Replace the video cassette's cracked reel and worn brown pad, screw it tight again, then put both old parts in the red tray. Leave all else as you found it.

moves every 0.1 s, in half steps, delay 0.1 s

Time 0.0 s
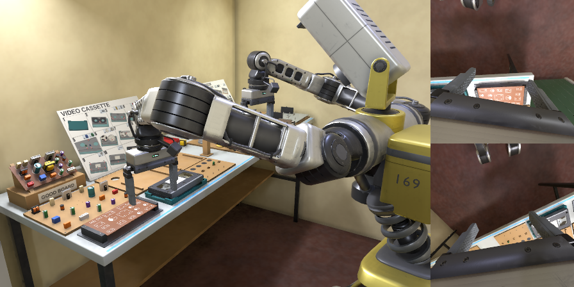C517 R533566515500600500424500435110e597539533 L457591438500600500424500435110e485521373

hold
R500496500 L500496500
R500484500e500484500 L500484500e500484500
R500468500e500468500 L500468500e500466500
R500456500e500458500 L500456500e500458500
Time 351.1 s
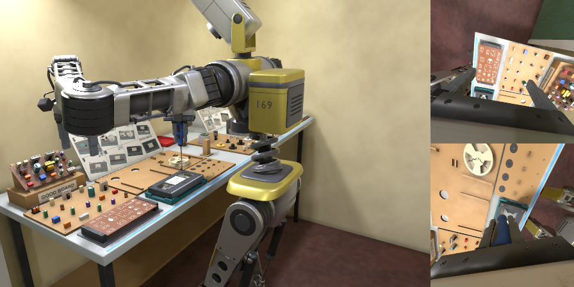C517 R465585538499600501600501495025e501544599 L406565455500600500416500554110e440525393

R502512500
R502504500
R502498500500494498500
R502496500500452498500e497468508
R500496500500408500500e497456510
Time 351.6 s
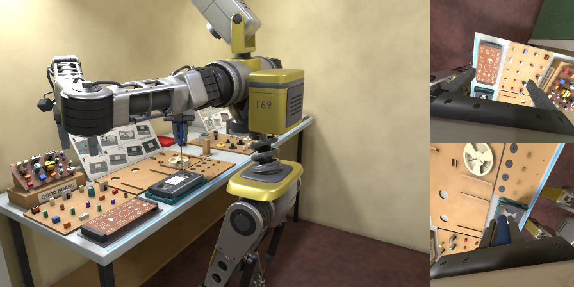C517 R465584538500600501600500502025e500541599 L406565455500600500416500554110e440525394

R500498500500388500500
R502500500500384500500
R500500500500384500500
R500500500500384500500
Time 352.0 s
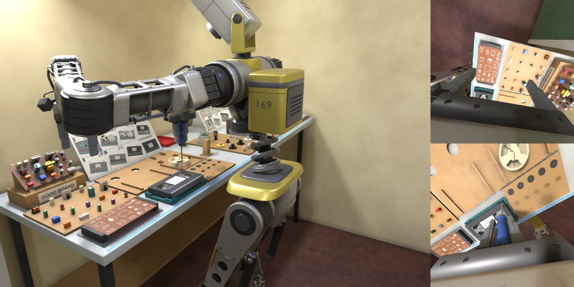C517 R465584538499600500565500576025e500536600 L406565455500600500416500554110e440525394

R500500500500382500500
R500500502502382500500
R500500502502384500500
R500500500500384498500
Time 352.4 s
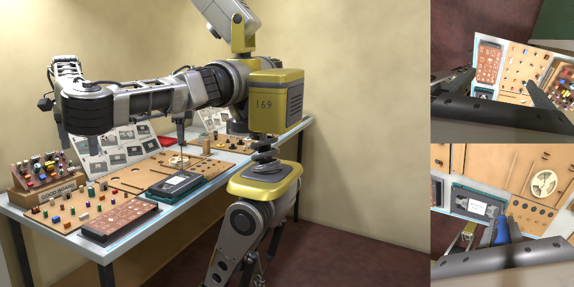C517 R465584538499600501480499598025e500534601 L406565455500600500416500555110e440525393

R500500500500384498500
R498500500500382500500
R500500500500382500500
R500500500500384500500
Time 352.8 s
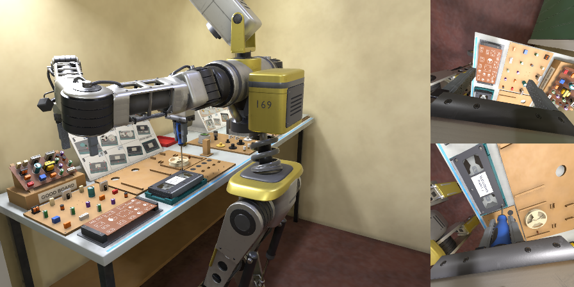C517 R465584538499600500411499546025e500532601 L406565455500600500416500554110e440525393

R500500500500384500500
R500498500500384500500
R500498500502384500500
R500500500502382498500
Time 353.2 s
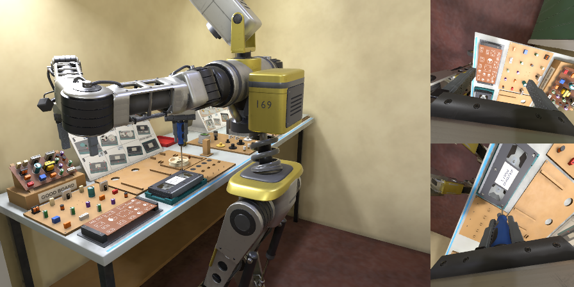C517 R465584538499600500409499460025e500531601 L406565455500600500416500554110e440525393

R500502500500382498500
R500500500500384500500
R500500500500384500500
R500500500502382500500
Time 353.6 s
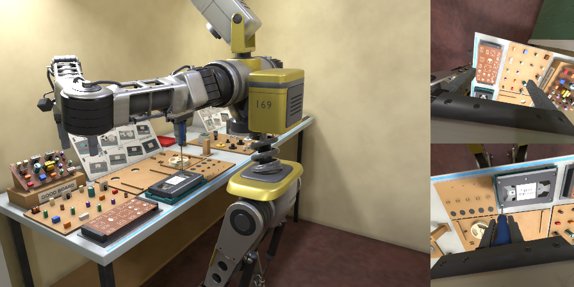C517 R465584538499600500475500403025e500530601 L406565455500600500416500554110e440525393

R500500500502382500500
R500502500500392498500
R500508500500434498500
R500512500500486500500
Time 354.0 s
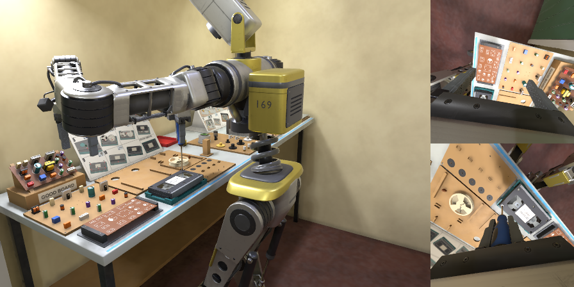C517 R465585538500600500554500416025e499529601 L406565455500600500416500554110e440525393

R500514500500546502500
R500514502500594502500e502508500
R500514502500616500500e503508504
R500514502500620500500
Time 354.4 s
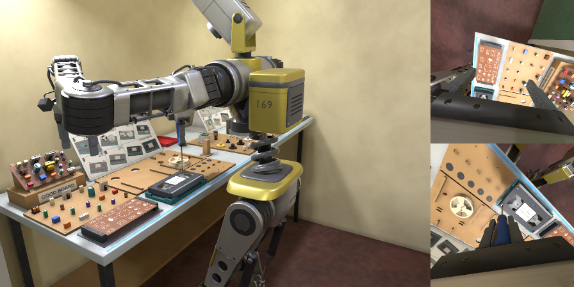C517 R465585538500600501514501401025e499529601 L406565455500600500416500554110e440524393

R500514502500620502500
R500512502500620502500
R500512502500620500500
R500512502500620500500
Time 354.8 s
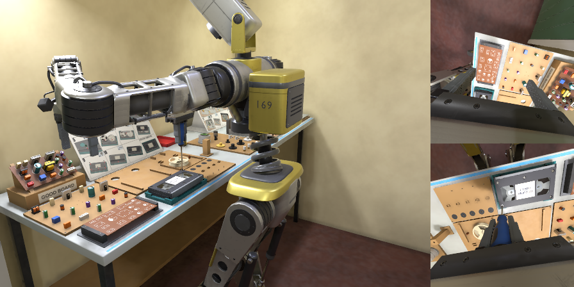C517 R465585538499600500431500428025e500531601 L406565455500600500416500554110e440525393

R502512502500620500500
R502512502500618500500
R502512502500618500500
R502512502500620500500
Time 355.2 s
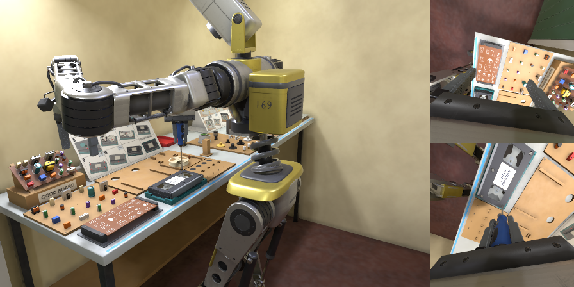C517 R465585538499600500400499508025e500533601 L406565455500600500416500554110e440525393

R502512502500620500500
R502512502500620498500
R502512502500620498500
R504512500498620500500
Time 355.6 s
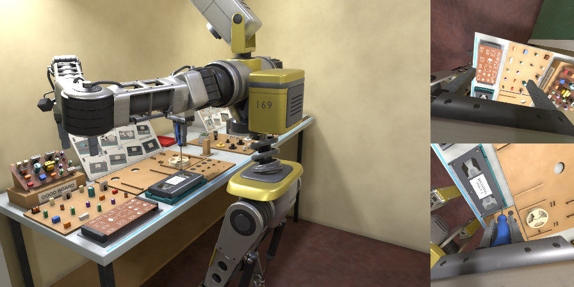C517 R464585538499600500445499583025e500536600 L406565455500600500416500554110e440525394

R504512500498620500500
R502512500498620498500
R502512500498620498500e500514496
R502512500498618498500e502514498
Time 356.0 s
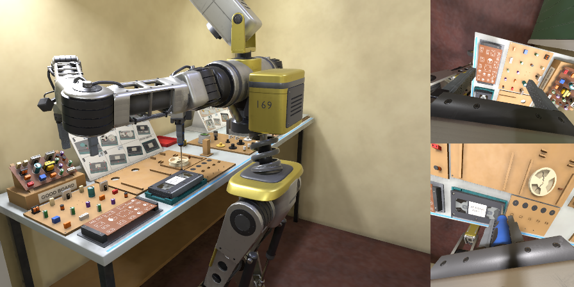C517 R465585538499600501531500595025e500539600 L406565455500600500416500554110e440525394

R502512498498618500500
R500512498498620500500
R500512500498620500500
R500514500498612500500
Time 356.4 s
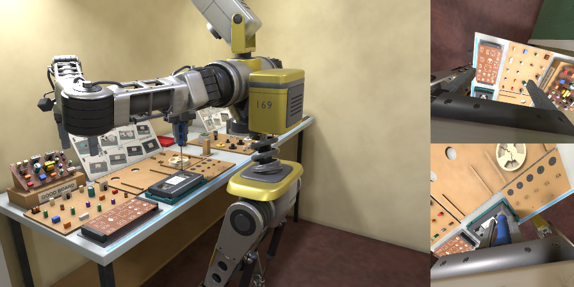C517 R465585538499600501594500535025e500542599 L406565455500600500416500554110e440525393

R500514500498570500500
R500514500498526500500
hold
hold
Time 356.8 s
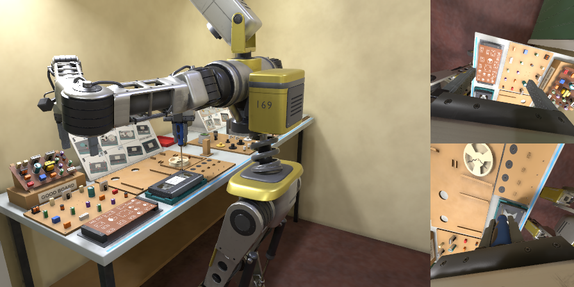C517 R465585538500600501600500494025e500543599 L406565455500600500416500554110e440525394

R500504500
R500498500498494500500
R500496498500452500500
R500496498500406500500e495458507
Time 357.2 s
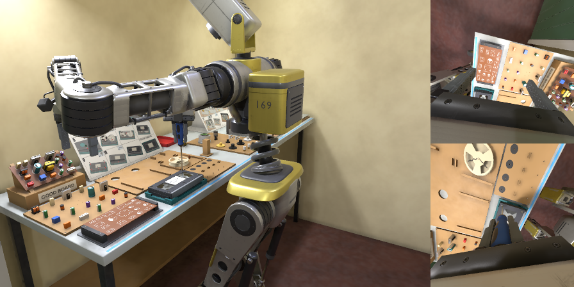C517 R465584538500600501599500510025e500543599 L406565455500600500416500554110e440525393

R500498498500388500500
R500498502500384500500
R502500500500384500500
R502500500500384500500
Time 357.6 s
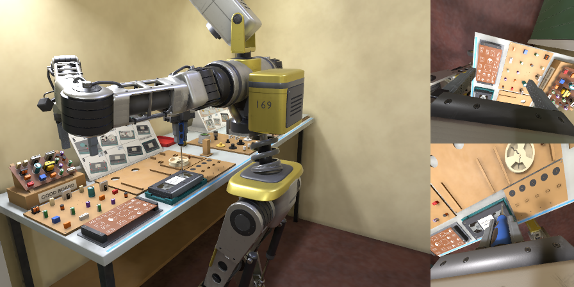C517 R465584538499600500556500583025e500536600 L406565455500600500416500554110e440525394

R500500500500384500500
R500500500502384500500
R500500500502382500500
R500500500500382500500
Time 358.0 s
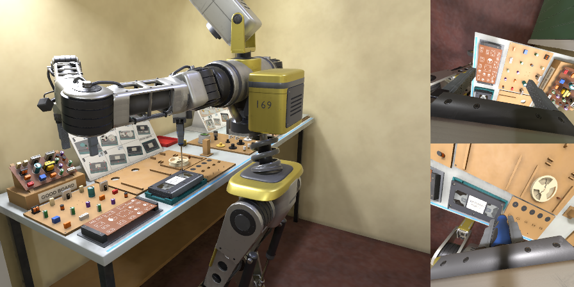C517 R465584538499600501470499595025e500534601 L406565455500600500416500555110e440525394

R500502500500384498500
R502500500500384498500
R500500500500384500500
R500500502500384500500
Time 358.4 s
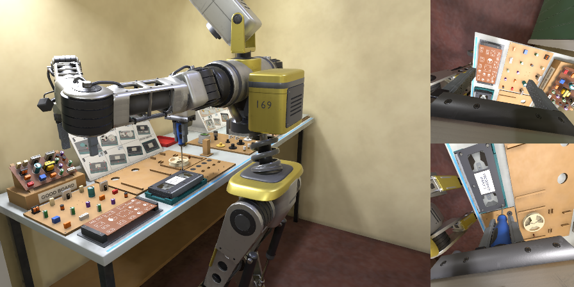C517 R465584538499600500407499536025e500533601 L406565455500600500416500554110e440525394

R500500500500384500500
R500500500500384500500
R500500500502382500500
R500498500502382500500
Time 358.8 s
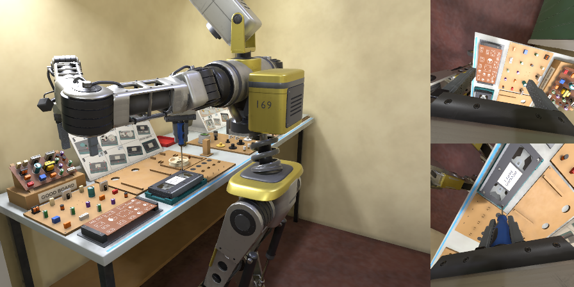C517 R465585538499600500414499450025e500531601 L406565455500600500416500554110e440525393

R500498500500384498500
R500500500500384498500e500486502
R500500500500384500500
R500500500502384500500
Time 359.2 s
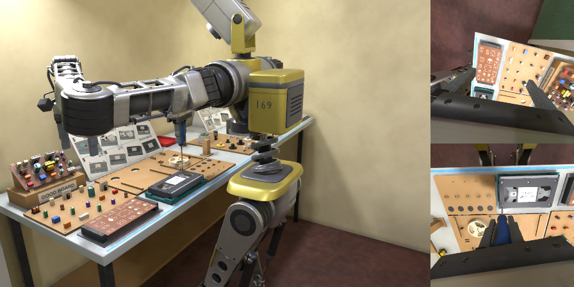C517 R465584538500600500485500401025e500529601 L406565455500600500416500554110e440525394

R500500500502382500500
R498500500500390500500
R500506500500434500500
R500512500500486500500
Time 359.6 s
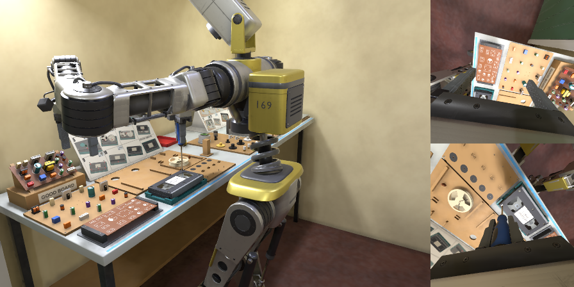C517 R465585538499600500555501417025e500528601 L406565455500600500416500554110e440525394

R500512498500546500500
R500512500500594500500
R500512500498614500500
R502512502498620500500
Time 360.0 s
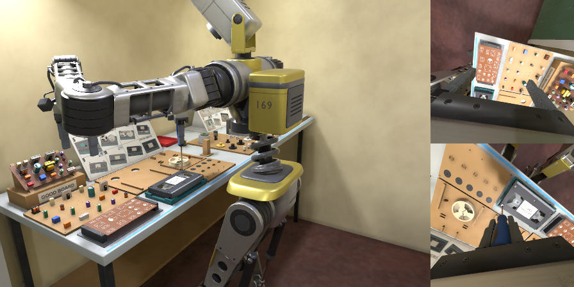C517 R465585538499600501502501400025e499529601 L406565455500600500416500555110e440525394

R502512502498620500500
R502512500498620500500
R502512500500620500500
R502512500500618500500
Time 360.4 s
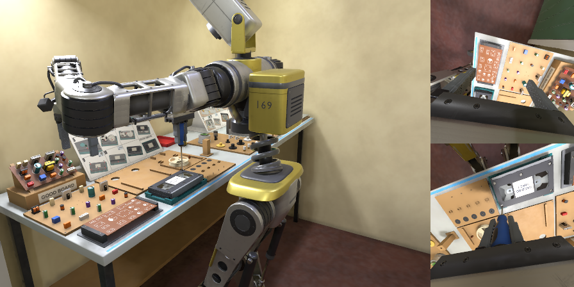C517 R465585538499600501423500437025e500531601 L406565455500600500416500554110e440525394

R502512502498618500500
R502512502498620500500
R502512500498620498500e500510498
R502512500500620498500
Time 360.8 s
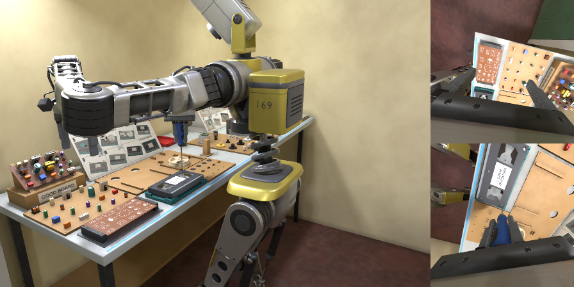C517 R465585538499600500402499521025e500533601 L406565455500600500416500554110e440525394

R502512500500620500500
R502512500498620500500
R502512500498618500500
R502512500498618498500
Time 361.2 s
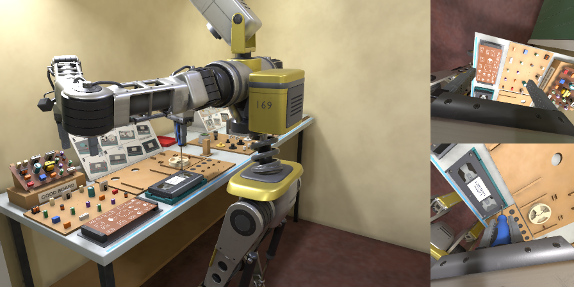C517 R465585538498600501455499589025e500535601 L406565455500600500416500555110e440525394

R502512500498620498500
R502512500498620500500
R502512498498620500500
R500514498498620498500
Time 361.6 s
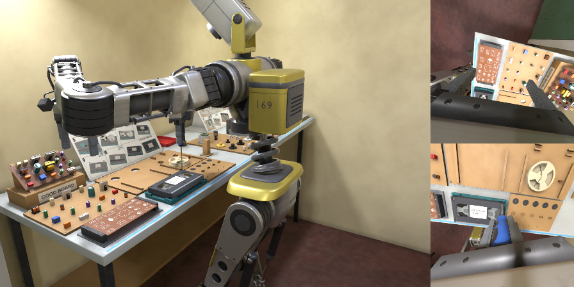C517 R465585538498600501542500591025e500538600 L406565455500600500416500554110e440525394

R500514500498618498500
R502514500498618500500
R502514500498620500500
R502514500498612500500
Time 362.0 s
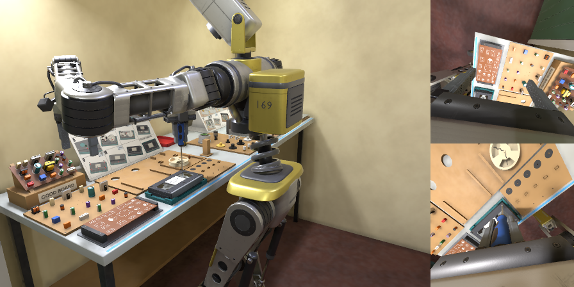C517 R465585538499600501597501524025e500542599 L406565455500600500416500554110e440525394

R502512500498570500500
hold
R500512498500506498500
hold
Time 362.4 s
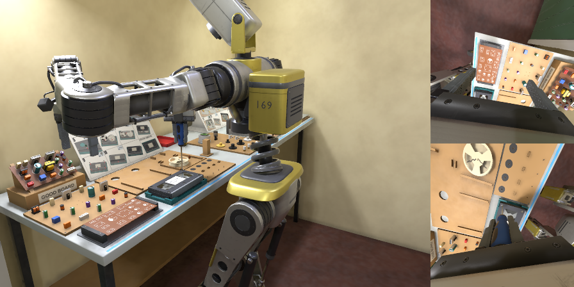C517 R465585538499600501600501494025e500543599 L406565455500600500416500554110e440525394

hold
R502504500
R502498500498494500500
R502496500498452500500
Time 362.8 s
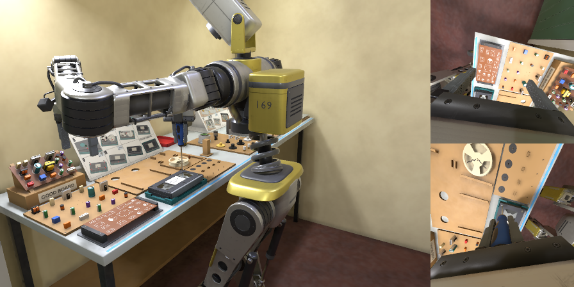C517 R465585538499600501600501496025e501543599 L406565455500600500416500554110e440525393

R500496500500406500500
R500498500502388500500
R500500500502384500500
R500500500500384498500
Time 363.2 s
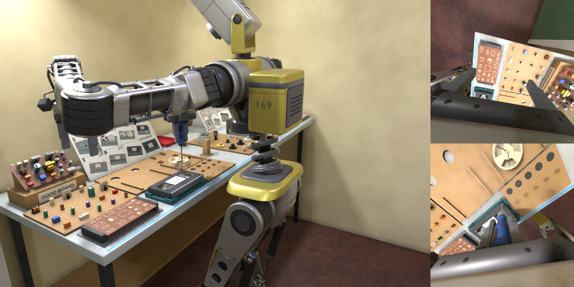C517 R465584538499600501573500568025e500540600 L406565455500600500416500554110e440525394

R500500500500384498500
R500500500500384500500
R502500500500382500500
R500500500500382500500
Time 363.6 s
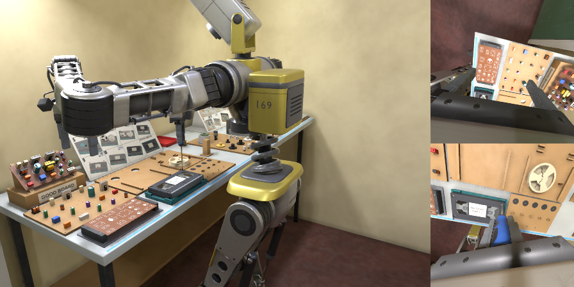C517 R465585538500600500492500600025e500538600 L406565455500600500416500555110e440525394

R498500500500384500500
R500500500500384500500
R500500502500384500500
R500500502500384500500
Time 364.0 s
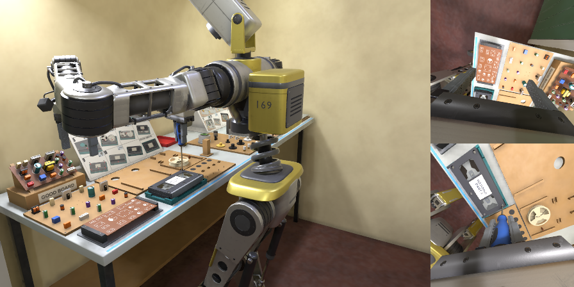C517 R465585538499600500417499556025e500535601 L406565455500600500416500555110e440525394

R500500500502384500500
R500500500502382500500
R500500500500382498500
R500500500500384498500
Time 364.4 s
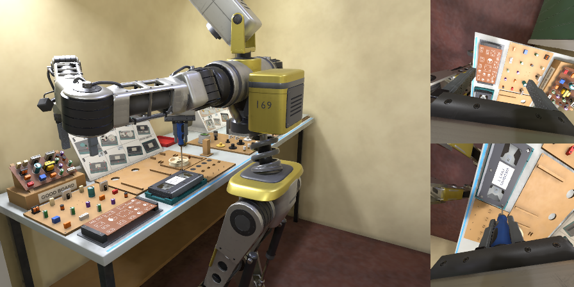C517 R465585538500600500404500470025e500533601 L406565455500600500416500554110e440525394

R500500500500384500500
R500500500500384500500
R500498500502384500500
R498498500502384500500
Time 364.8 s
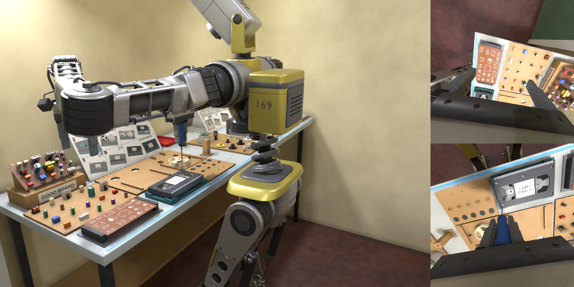C517 R465585538499600500463500407025e500531601 L406565455500600500416500554110e440525394

R498500498500382498500
R500500500500382498500
R502502500500392500500
R502510500502434500500
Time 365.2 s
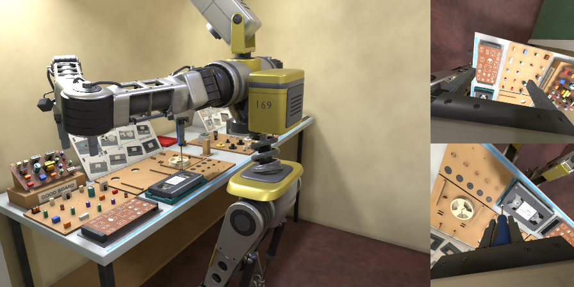C517 R465585538500600500547500412025e500530601 L406565455500600500416500554110e440525394

R500518502502486500500
R500520502500546500500
R500520502500594500500e503508504
R500520502500616500500e504514502
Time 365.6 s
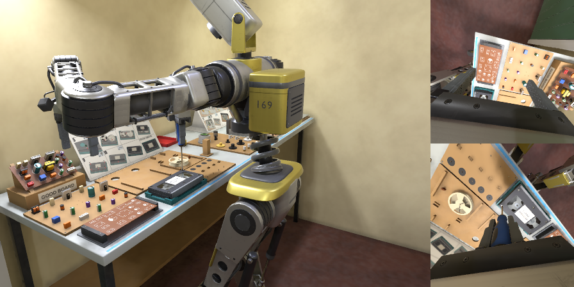C517 R465585538500600500523500403025e499530601 L406565455500600500416500554110e440525393

R502520504500620500500e504520500
R502520504500620500500
R502520504500620500500
R502520502500620500500
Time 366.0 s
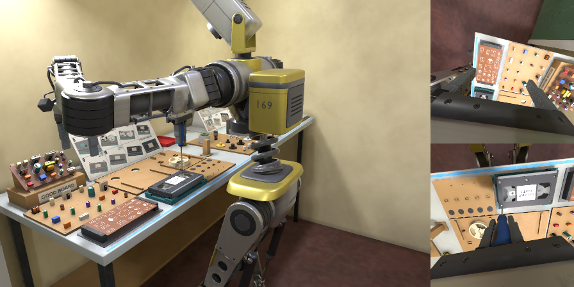C517 R465585538499600500438499421025e500532601 L406565455500600500416500554110e440525393

R502520502500620500500
R502520502500620498500
R502520502500618498500
R504520502500618498500
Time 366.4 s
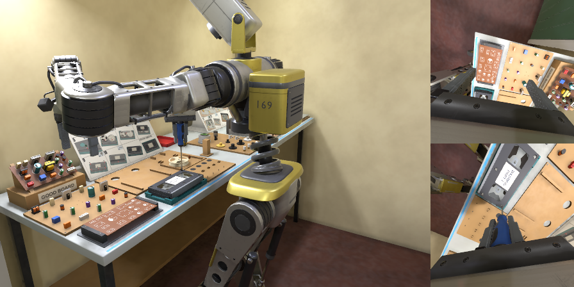C517 R465585538499600500400499499025e500535601 L406565455500600500416500554110e440525393

R504520502500612498500
R504520502500570498500
R504520502500526498500
hold
